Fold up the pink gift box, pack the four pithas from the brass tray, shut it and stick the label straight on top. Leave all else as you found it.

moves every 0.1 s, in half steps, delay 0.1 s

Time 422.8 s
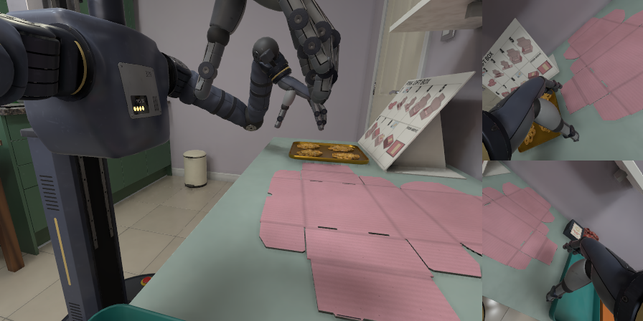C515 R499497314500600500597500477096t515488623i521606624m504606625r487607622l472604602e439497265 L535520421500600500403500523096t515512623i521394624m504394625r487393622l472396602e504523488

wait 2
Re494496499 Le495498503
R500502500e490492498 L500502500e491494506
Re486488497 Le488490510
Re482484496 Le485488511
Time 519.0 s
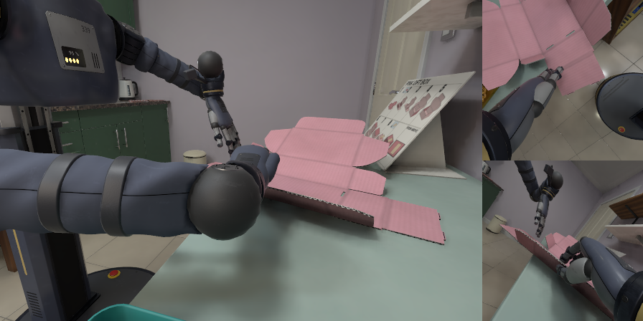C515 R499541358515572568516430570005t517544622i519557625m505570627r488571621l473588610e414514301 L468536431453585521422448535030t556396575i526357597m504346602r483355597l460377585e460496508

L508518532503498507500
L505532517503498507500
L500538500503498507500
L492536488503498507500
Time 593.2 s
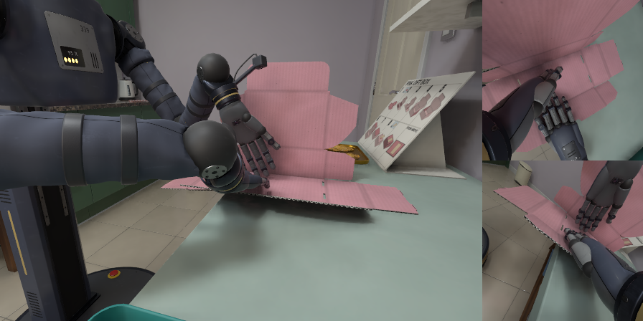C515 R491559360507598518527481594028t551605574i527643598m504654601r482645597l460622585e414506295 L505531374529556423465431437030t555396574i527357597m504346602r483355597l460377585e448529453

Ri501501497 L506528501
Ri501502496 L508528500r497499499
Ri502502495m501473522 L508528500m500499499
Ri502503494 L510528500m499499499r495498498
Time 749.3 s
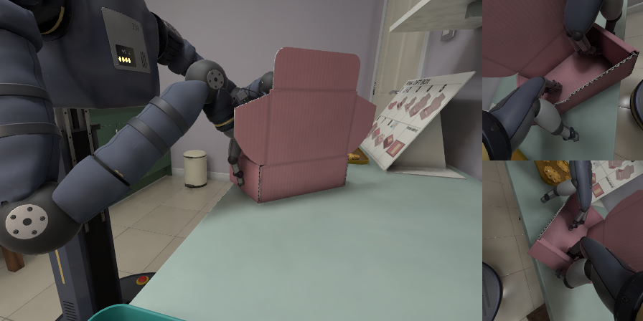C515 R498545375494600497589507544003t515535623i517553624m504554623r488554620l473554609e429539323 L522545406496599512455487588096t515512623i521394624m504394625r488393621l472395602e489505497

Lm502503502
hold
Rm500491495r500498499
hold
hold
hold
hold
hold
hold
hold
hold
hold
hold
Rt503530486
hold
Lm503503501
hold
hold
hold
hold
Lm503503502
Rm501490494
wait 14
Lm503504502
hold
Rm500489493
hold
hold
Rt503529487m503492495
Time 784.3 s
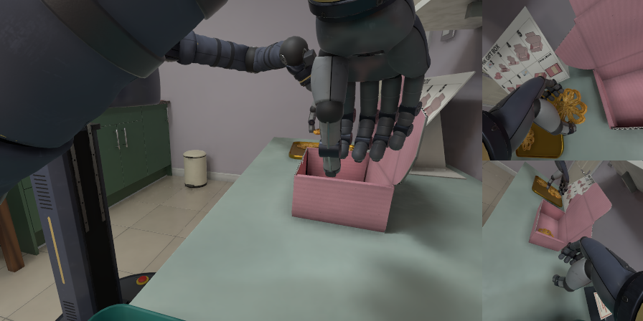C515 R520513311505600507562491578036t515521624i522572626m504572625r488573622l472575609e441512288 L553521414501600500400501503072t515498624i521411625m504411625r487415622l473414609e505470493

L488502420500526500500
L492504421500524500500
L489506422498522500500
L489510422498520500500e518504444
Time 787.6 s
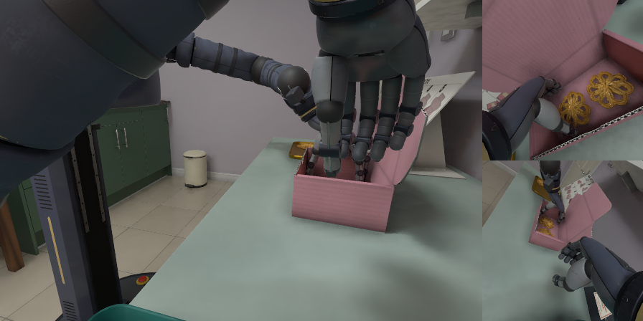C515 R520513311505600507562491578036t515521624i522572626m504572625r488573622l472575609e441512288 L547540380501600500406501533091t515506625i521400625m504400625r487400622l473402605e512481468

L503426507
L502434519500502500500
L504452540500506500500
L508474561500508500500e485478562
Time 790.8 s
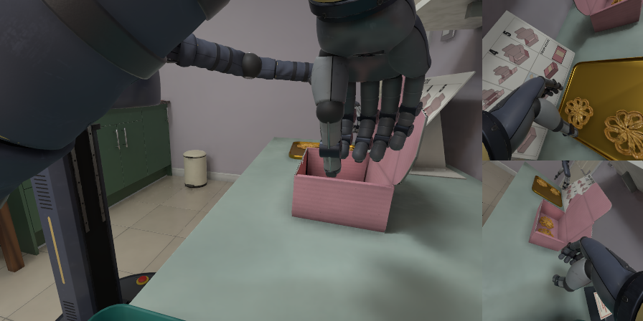C515 R520513311505600507562491578036t515521624i522572626m504572625r488573622l472575609e441512288 L588529476500600499452501588091t515506625i521400625m504400625r487400622l473401605e501474499

L498512500500504500500t500504499i500496500m500496500r500496500l499496498
L498526500500510500500
L500540500500516500500t500504499
L500550500500520500500
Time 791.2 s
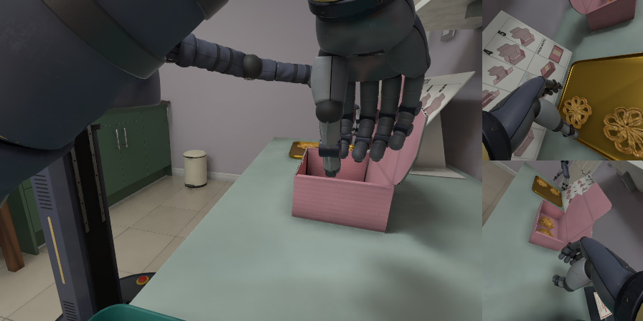C515 R520513311505600507562491578036t515521624i522572626m504572625r488573622l472575609e441512288 L588532476500600499457501590096t515509624i521396625m504397625r487396622l472398603e502475498

L500550498502518500500
L500542498502514498500
L500532498e529506428
L498522498e527500428
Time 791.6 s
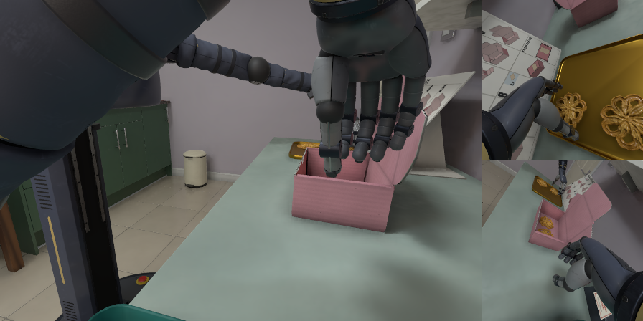C515 R520513311505600507562491578036t515521624i522572626m504572625r488573622l472575609e441512288 L588542476501600500468501595096t515511624i521396625m504396625r487396622l472397603e508479485

hold
L500500502
hold
hold
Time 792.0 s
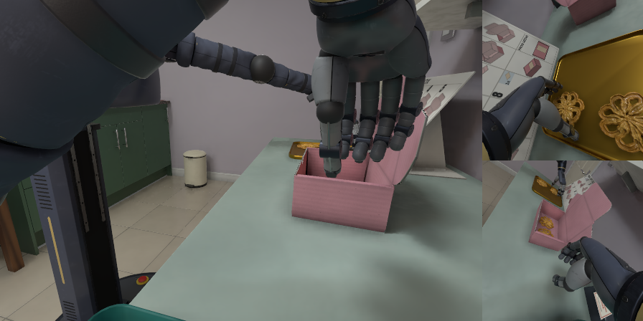C515 R520513311505600507562491578036t515521624i522572626m504572625r488573622l472575609e441512288 L588545475501600500468501595096t515511624i521396625m504396625r487396622l472397603e511479476

hold
hold
R500502500 L500502500e500504502
R500510500e500510498 L500510500e500512502
R500516500e500516498 L500514500e500516500
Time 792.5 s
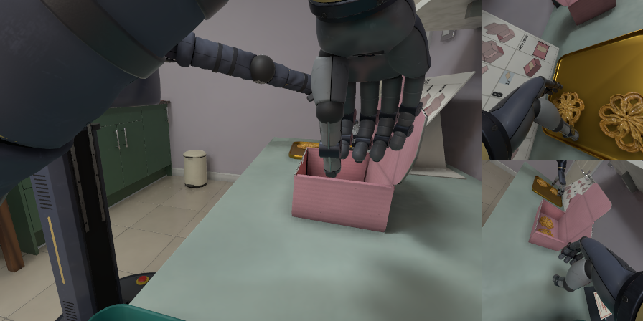C515 R520513311505600507562491578036t515521624i522572626m504572625r488573622l472575609e441512288 L588545475501600500468500595096t515511624i521396625m504396625r487396622l472397603e511479475

R500510500 L500510500
hold
hold
hold
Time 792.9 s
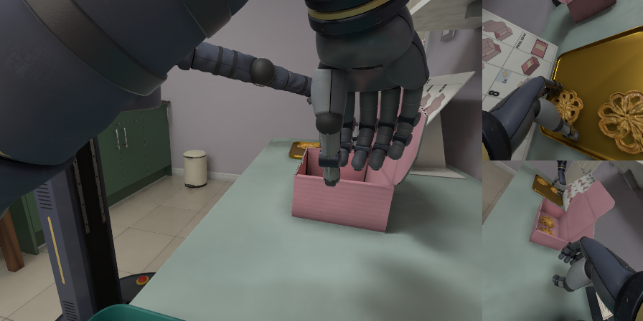C515 R520516311505600507562491578036t515521624i522572626m504572625r488573622l472575609e441514288 L588547475501600500468500595096t515511624i521396625m504396625r487396622l472397603e511482475

hold
Lt500499501i500502501m500501500r500501500l500501501
Lt500496501i500507501m500505500r500504500l500504502
Lt500495501i500506501l500503502e488506540
Lt500494501i500502500m500505500r500504500e484506548
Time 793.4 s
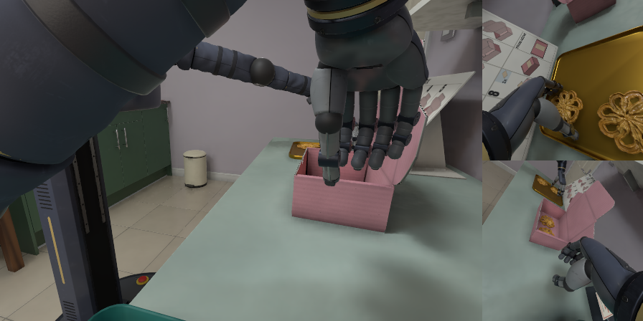C515 R520516311505600507562491578036t515521624i522572626m504572625r488573622l472575609e441514288 L588547475501600500468501595096t515510624i521399626m504398625r487397622l472399604e511482475

Lt500496500i500497498m500505500r500504500l500502501
L499500504500500500500i500495498m500505500r500504500l500504502
Li500492498m500505500r500504500l500505502
Lt500498499i500491498m500505500r500504500l500505502
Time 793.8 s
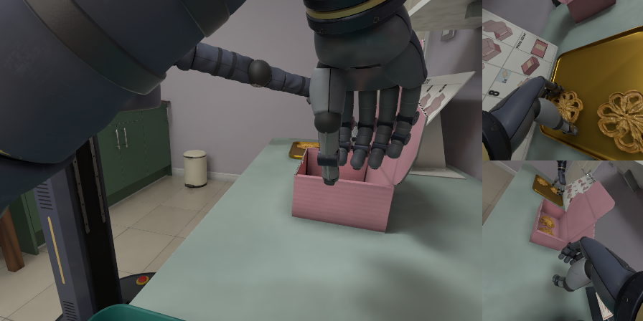C515 R520515311505600507562491578036t515521624i522572626m504572625r488573622l472575609e441514288 L588547476501600500468501595084t515503625i521405627m504404625r487402622l472403606e509482481

Lt500496500m500505500r500504500
Lt500495500m500505500r500504500l500507502
Lt500495500m500505500r500505500l500508501
Lt500495500m500505500
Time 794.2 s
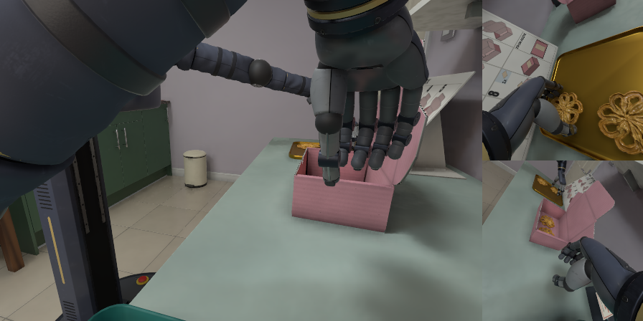C515 R520516311505600507562491578036t515521624i522572626m504572625r488573622l472575609e441514288 L588547475501600500468501595081t515500624i521398626m504410625r487407622l472409609e509482480

Lt500499500m500501500r500500499l500499500
Lt500494501i500501500m500501500l500492499
hold
Lt500493500i500501500m500502500r500501501
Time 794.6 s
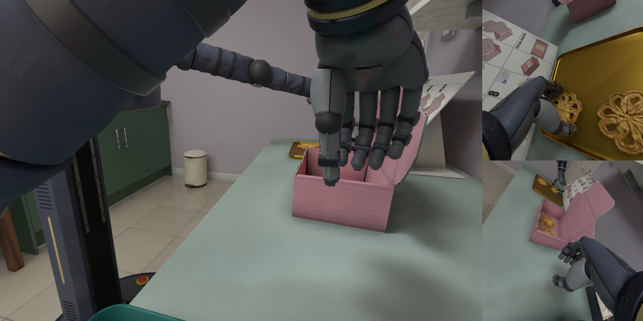C515 R520516311505600507562491578036t515521624i522572626m504572625r488573622l472575609e441514288 L588547475501600500468501595079t515499624i521399626m504411625r487409621l472411609e509482481

Lt499495500m500503500
Lr500502501
Lr500501500
hold
hold
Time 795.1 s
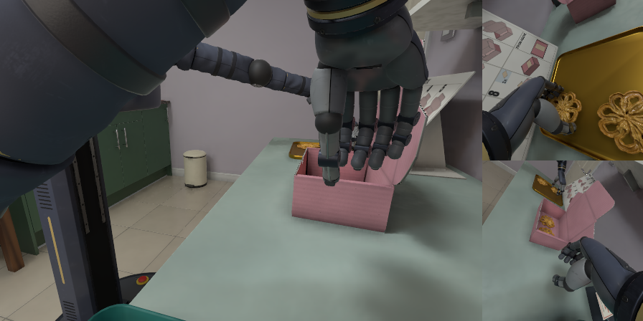C515 R520516311505600507562491578036t515521624i522572626m504572625r488573622l472575609e441514288 L588547475501600500468501595075t515497625i521404627m504410625r487408622l472407608e509482481

L498498500e495502513
L498496500e491500523
L500494500
L500490500
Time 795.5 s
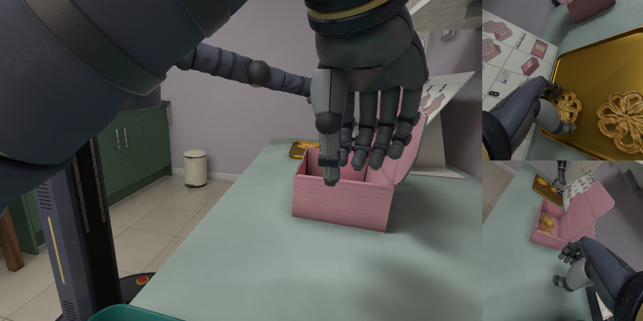C515 R520516311505600507562491578036t515521624i522572626m504572625r488573622l472575609e441514288 L587546476500600500468500595075t515497625i521404627m504410625r487408622l472407608e508482483

L500488498
L498488500
L498490498
hold
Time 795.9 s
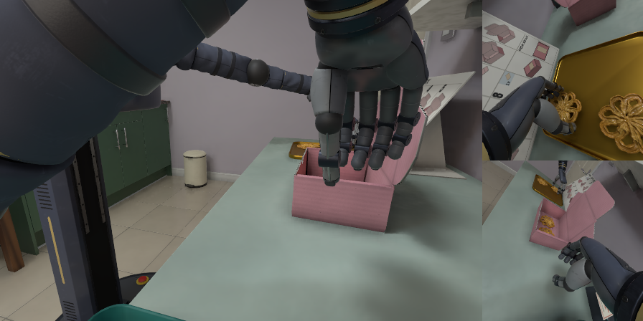C515 R520516311505600507562491578036t515521624i522572626m504572625r488573622l472575609e441514288 L587544475501600500468500595075t515497625i521404627m504410625r487408622l472407608e507481486

hold
hold
hold
L493486496500496500500
L485472493500492500500
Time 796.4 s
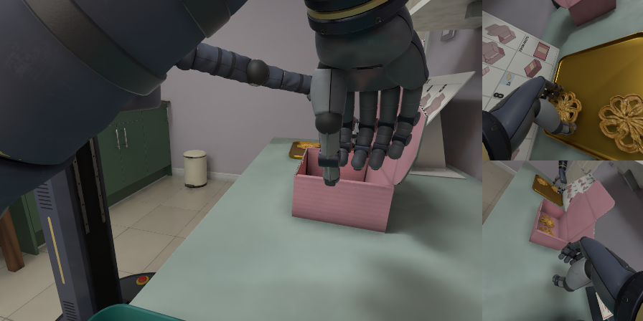C515 R520516311505600507562491578036t515521624i522572626m504572625r488573622l472575609e441514288 L587543475501600500467500595075t515497625i521404627m504410625r487408622l472407608e507481487

L479466492500490500500
L479466485498490500500
L475464472498486500500
L468464457500482500500e462474555
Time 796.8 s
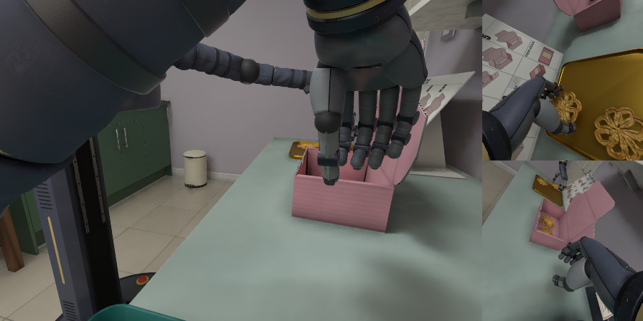C515 R520516311505600507562491578036t515521624i522572626m504572625r488573622l472575609e441514288 L583536472501600500460501592075t515497625i521404627m504410625r487408622l472407608e500479501

L465472442500480500500
L465480432498480500500
L468484428498480500500
L469484430498480500500
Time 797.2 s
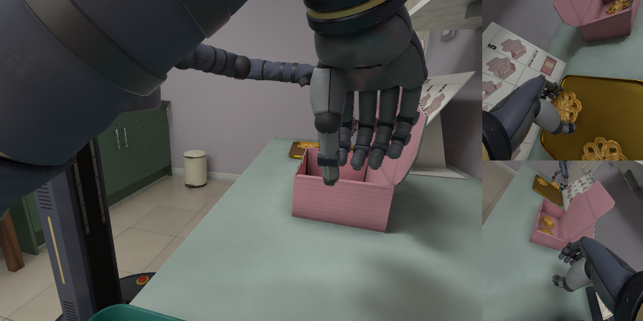C515 R520516311505600507562491578036t515521624i522572626m504572625r488573622l472575609e441515287 L576531459501600500447501585075t515497625i521404627m504410625r487408622l472407608e493475510

L469484430498480502500
L470480428500480502500
L469482430500480500500e507480495
L469484430498480500500
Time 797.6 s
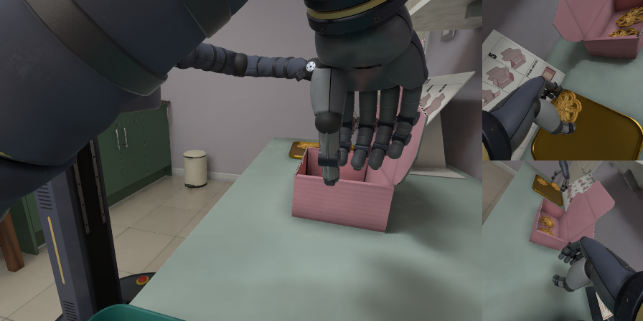C515 R520516311505600507562491578036t515521624i522572626m504572625r488573622l472575609e441515287 L569527444501600500435501576075t515497625i521404627m504410625r487408622l472407608e491472512

L467484432498480500500
L467486432500480500500
L467486432500480502500t498496500
L467486432500480502500
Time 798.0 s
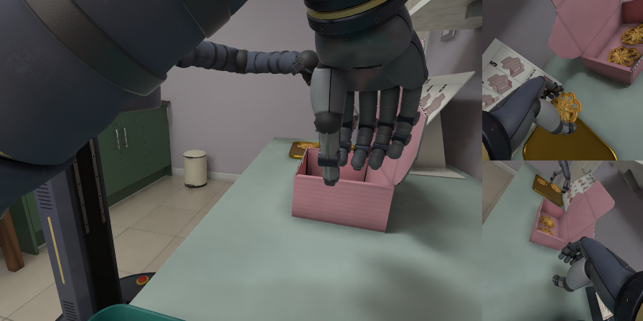C515 R520516311505600507562491578036t515521624i522572626m504572625r488573622l472575609e441515288 L562524429501600500424501565075t515497624i521404627m504410625r487408622l472407608e494469510

L469486432500480500500
L469488430500482500500e530492463
L474494429500486500500
L478500428500490500500
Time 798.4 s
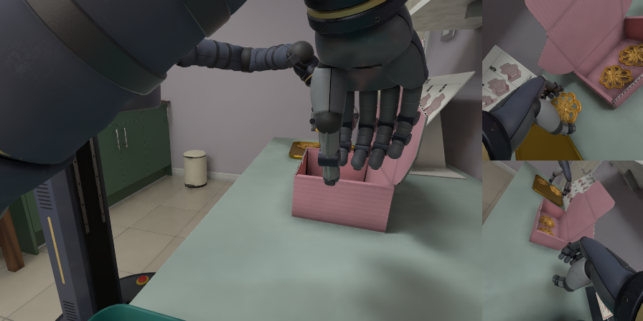C515 R520515311505600507562491578036t515521624i522572626m504572625r488573622l472575609e441514288 L555521414501600500416501554075t514497624i521404627m504410625r487408622l472407608e500468503

L478500426500490502500
L481498425500490500500t500495500
L479498422500492500500e534498434
L477498424500492500500
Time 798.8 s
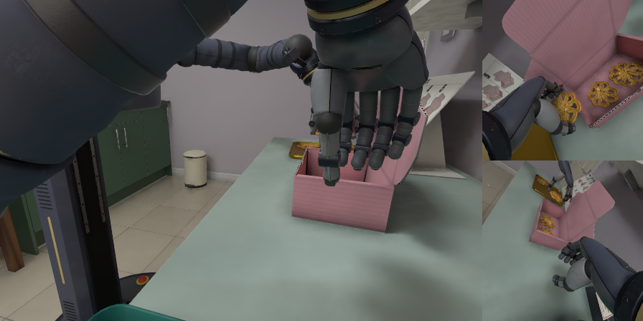C515 R520516311505600507562491578036t515521624i522572626m504572625r488573622l472575609e441514288 L550521398501600500412501547075t514497624i521404627m504410625r487408622l472407608e507469490

L477498424500490500500
L477498424500490500500
L476500426500492500500e520498422
L476500428500492500500
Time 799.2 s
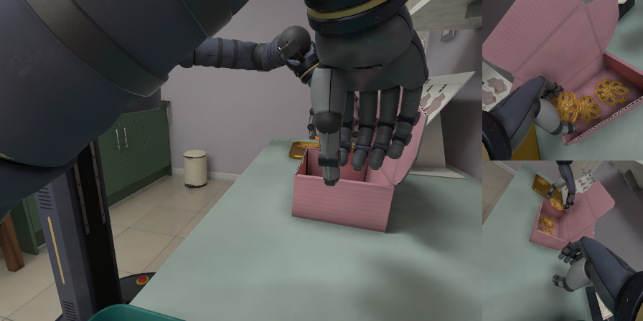C515 R520516311505600507562491578036t515521624i522572626m504572625r488573622l472575609e442515287 L545521381501600500409501541075t514497624i521404627m504410625r487408622l472407608e513470475

L476502430500490498500
L476504430500490500500t501496501m501504500
L480506428500494500500e505502426
L484516431500496500500
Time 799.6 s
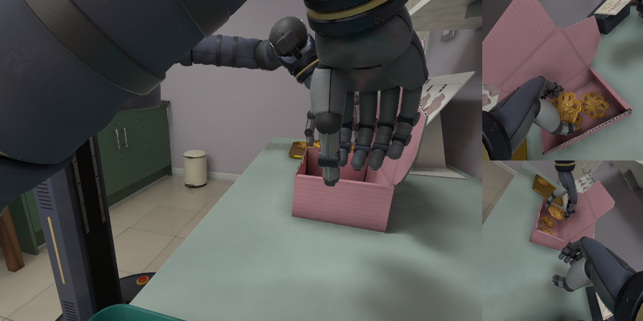C515 R520516311505600507562491578036t515521624i522572626m504572625r488573622l472575609e441514288 L540521366501600500406501535075t515497625i521404627m504411625r487408622l472407608e516470458

L489534447
L495552466
L499558487
L500554498
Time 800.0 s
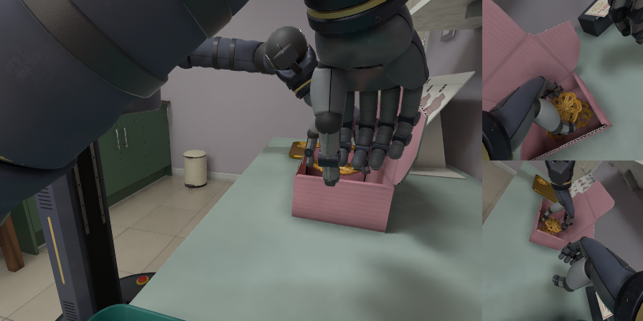C515 R520516311505600507562491578036t515521624i522572626m504572625r488573622l472575609e442515287 L538530355501600500406500534075t515497625i521404627m505411626r487408622l472407608e515474445

L502552500e495522497
L502550500
L500536500
L500524502
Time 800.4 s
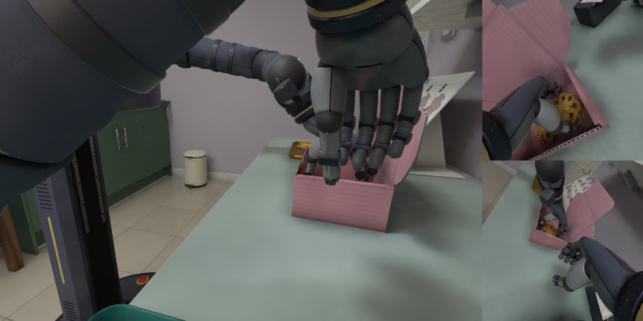C515 R520516311506600507562491578036t515521624i522572626m504572625r488573622l472575609e441514288 L538541355501600500406500534075t515497625i521404627m505411626r487408622l472407608e514480444

L502510500
L500508502
hold
hold
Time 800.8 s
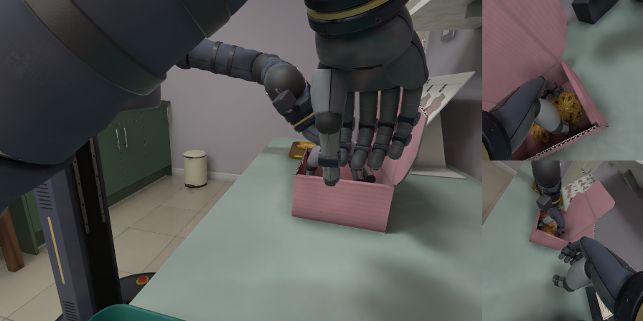C515 R520516311505600507562491578036t515521624i522572626m504572625r488573622l472575609e441514288 L538544356501600500406501534075t515497625i521404627m505411626r487408622l472407608e513482444

hold
L500500500t500497500i500498500m500502500
L500502500t499500500i500499500m500501500r500500501
Lt500502500i500499500m500498500r500498500l500499499
L500500502t500503500i500499500m500497500r500497500l500497499
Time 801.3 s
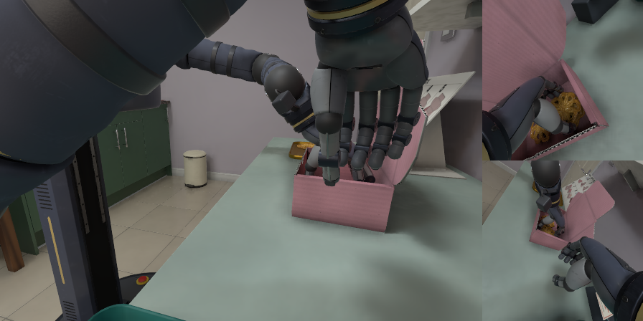C515 R520516311505600507562491578036t515521624i522572626m504572625r488573622l472575609e441514288 L538544355501600500406501534076t515497625i521403627m505410626r487408622l472407608e513482444

L498490502t500504500m500496500r500496499l500496498
L498478502t500507500i500497499m500491500r500492500l500493497
L498468500t500506500i500495499m500491500r500493500l499493497
L498458498t500505500i500495499
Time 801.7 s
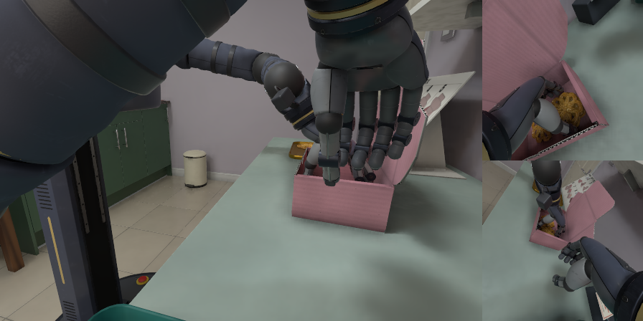C515 R520516311505600507562491578036t515521624i522572626m504572625r488573622l472575609e441514288 L538542356501600500406501534084t515502625i521402627m504405626r487403622l473406607e514481445

L498440498e506464499
L500428500i500501500
L505434517
L510452539
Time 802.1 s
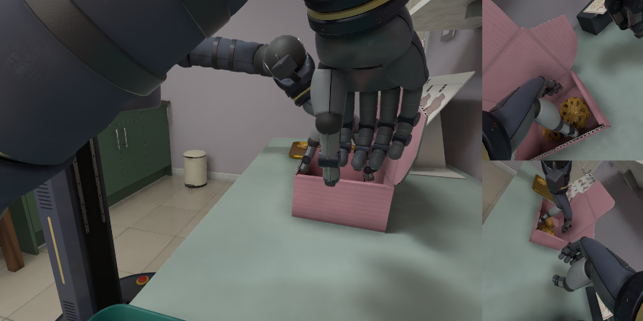C515 R520516311505600507562491578036t515521624i522572626m504572625r488573622l472575609e441514288 L537530355501600500406501534094t515507624i521398625m504399626r487399622l472400604e515475445

L516472560500502500500e504480562
L519488575500504500500
L518494583500504500500
L518494583500504500500
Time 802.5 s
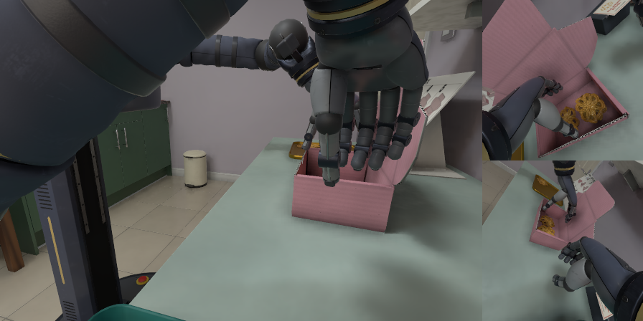C515 R520516311505600507562491578036t515521624i522572626m504572625r488573622l472575609e441515288 L541523367501600500406501535094t515507624i521399625m504399626r487399622l472400604e516470458

L518496581500504500500e485494583
L518496581500504502500
L520494582500504502500
L522494582500504500500
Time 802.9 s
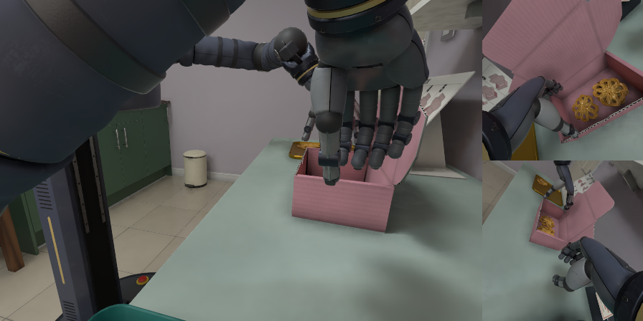C515 R520515311506600507562491578036t515521624i522572626m504572625r488573622l472575609e441514288 L545522385501600499407501538094t515507624i521399625m504399626r487399622l472400604e513470476

L520496584e471490574
Re502504498 L519498586502504500500
L518496583502506500500
L516494583500506500500
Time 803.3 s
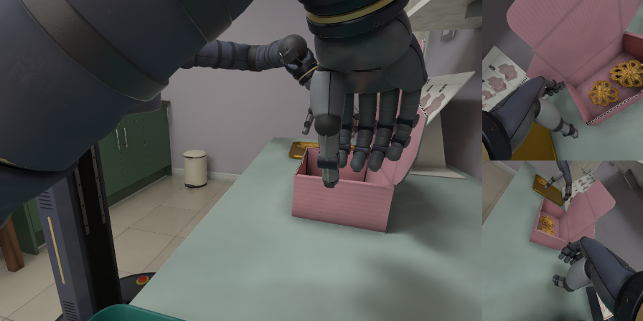C515 R520516311505600507562491578036t515521624i522572626m504572625r488573622l472575609e442515287 L549521404501600500409501540094t515507624i521399625m504399626r487399622l472400604e506468493

L509502584500508500500
R500500500 L507502583500512500500
L503502582500514502500
L503502582500514500500
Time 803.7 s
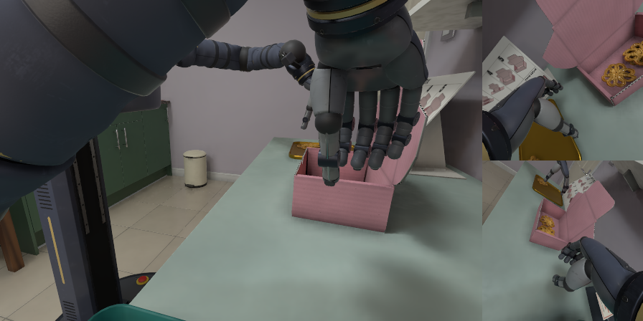C515 R520516311505600507562491578036t515521624i522572626m504572625r488573622l472575609e441515287 L552521422501600500412501547094t515507624i521399625m504399626r487399622l472400604e496467507

L503502584500514500500
L503504584500514500500
L505504583500514500500
L505502583500514500500
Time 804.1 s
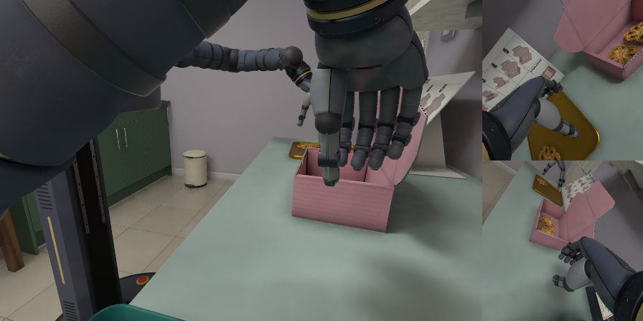C515 R520516311505600507562491578036t515521624i522572626m504572625r488573622l472575609e441515287 L553521440501600500417501556094t515507624i521399625m504399626r487399622l472400604e484467518

L505500585500514500500
L503502584500514500500
L505504585500514500500
L505504585502514500500
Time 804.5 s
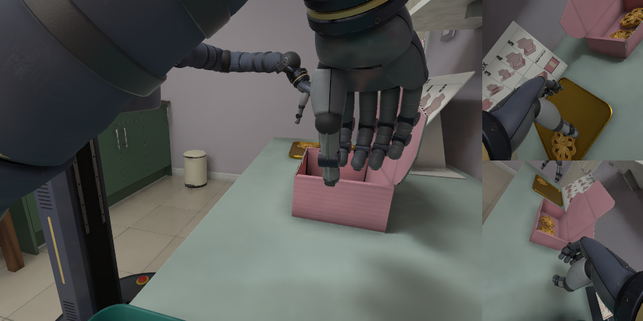C515 R520516311505600507562491578036t515521624i522572626m504572625r488573622l472575609e441515287 L554522458501600499423501564094t515507624i521399625m504399626r487399622l472400604e474467525

L505506583502514500500
L506510579500516500500
L514520562500514500500
L520530543500512500500e513500495
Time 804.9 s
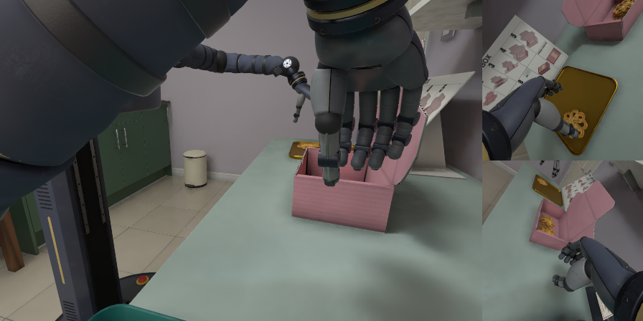C515 R520516311505600507562491578036t515521624i522572626m504572625r488573622l472575609e441515287 L556523477501600499431501572094t515507624i521399625m504399626r487399622l472400604e469467528

L521528525502510500500
L517520516502508500500
L507512507
hold
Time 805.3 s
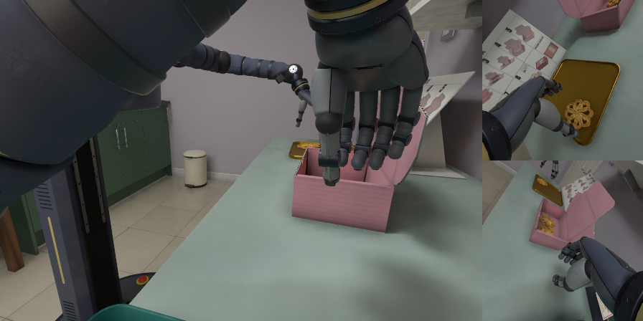C515 R520516311505600507562491578036t515521624i522572626m504572625r488573622l472575609e441514287 L560529483501600500437501578094t515507624i521399625m504399626r487399622l472400604e472468527

L500500500
hold
hold
hold
L498510500500502500500t500503499i500497499m500497499r500497500l500498499
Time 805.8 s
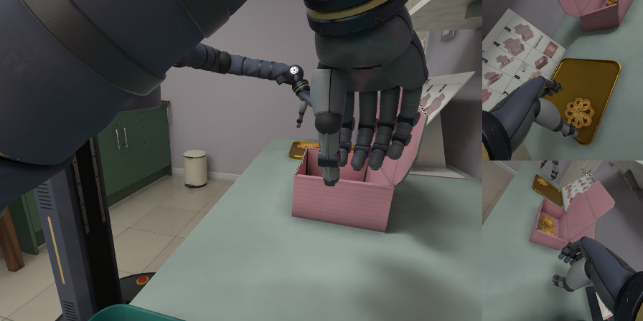C515 R520516311505600507562491578036t515521624i522572626m504572625r488573622l472575609e441514287 L560529484501600500437501578094t515507624i521399625m504399626r487399622l472400604e472468526

L498522502500504500500
L498538502500506500500i500498500m500498500l500498499
L498546502500508500500
L498548502500508500500
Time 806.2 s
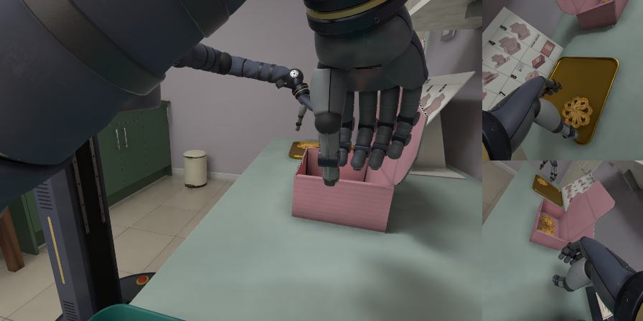C515 R520516311505600507562491578036t515521624i522572626m504572625r488573622l472575609e441514287 L560534484501600500439501580096t515510624i521396625m504396625r487396622l472398603e473469526

L498542500500506500500
L498532500
L498522498
L498516500
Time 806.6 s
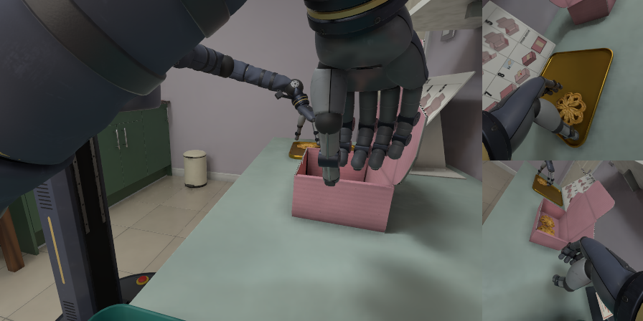C515 R520516311505600507562491578036t515521624i522572626m504572625r488573622l472575609e441514287 L560543484500600500443501582096t515510623i521396625m504396625r487396622l472397603e475472525

L500514500
L500512500
L500508500
hold
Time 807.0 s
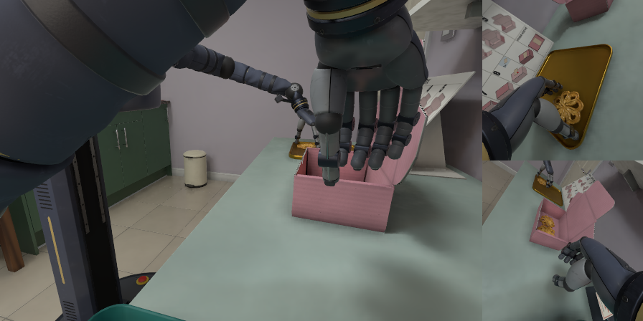C515 R520516311505600507562491578036t515521624i522572626m504572625r488573622l472575609e441514287 L559546484500600500443501582096t515510623i521396625m504396625r487396622l472397603e476473524

hold
L500502500t500493501i500506501m499504500r500504500l500503502
L500504498t500492501m499505500r500505500
Lt500493501i500505500l500503502
Lt500495500i500503499m500505500r500505500l500503501
